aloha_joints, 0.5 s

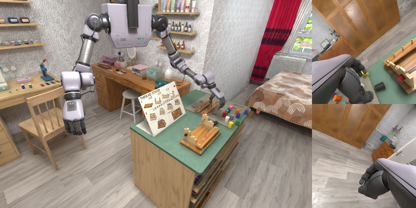R joints 11 25 104 18 -78 14, 530 -410 1058, 0 0 -100, 99 -14 0, 3, tips 15 37 125, 21 56 125, 5 55 125, -12 57 122, -30 57 109. L joints -7 31 89 15 -48 26, 443 502 907, 0 2 -100, -94 -34 -1, 51, tips 15 -14 125, 23 -80 126, 5 -80 125, -14 -79 122, -35 -80 109. Torso joints 783. Base. Camera 1165 -386 1510, -77 41 -49, 46 89 2
[-0.120, 0.543, 1.560, 0.253, -0.843, 0.462, 0.53, 0.015, -0.014, 0.125, 0.023, -0.080, 0.126, 0.005, -0.080, 0.125, -0.014, -0.079, 0.122, -0.035, -0.080, 0.109, 0.188, 0.437, 1.820, 0.321, -1.360, 0.237, 0.04, 0.015, 0.037, 0.125, 0.021, 0.056, 0.125, 0.005, 0.055, 0.125, -0.012, 0.057, 0.122, -0.030, 0.057, 0.109, 0.783, 0.000, 0.000, 0.000]

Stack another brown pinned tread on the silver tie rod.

[-0.116, 0.538, 1.559, 0.252, -0.843, 0.461, 0.53, 0.015, -0.014, 0.125, 0.023, -0.080, 0.126, 0.005, -0.080, 0.125, -0.014, -0.080, 0.122, -0.035, -0.079, 0.109, 0.192, 0.440, 1.817, 0.322, -1.358, 0.236, 0.04, 0.014, 0.038, 0.124, 0.021, 0.056, 0.125, 0.005, 0.056, 0.125, -0.012, 0.057, 0.122, -0.030, 0.057, 0.109, 0.783, -0.056, 0.069, 0.000]
